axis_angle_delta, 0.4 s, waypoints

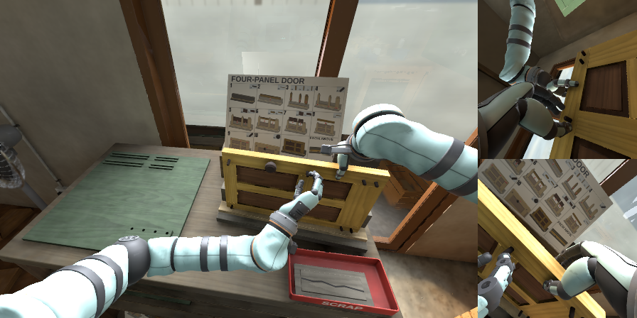R 557 -123 1095, -1 0 -100, 100 -1 -1, 16, tips 13 23 104, 21 52 105, 6 52 105. L 515 -49 1085, 100 -2 -1, 0 64 -77, 23, tips 13 -22 105, 20 -57 106, 5 -57 105. Base. Head 14 36. Camera 107 20 1460, 75 20 -63, 25 -97 -1

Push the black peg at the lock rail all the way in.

right position: 0.0 0.0 -0.1; rotation: -0.36 0.59 -0.72 0.1; gripper: 0.1; thumb: 0.3 2.3 -0.9; index: -0.2 -0.9 -0.3; middle: -0.1 -1.2 -0.6
left position: 1.2 0.1 0.1; gripper: 0.8; thumb: 0.0 -0.8 0.0; index: 0.0 0.9 0.0; middle: 0.0 0.7 0.0
base: 0.0 0.0 0.0
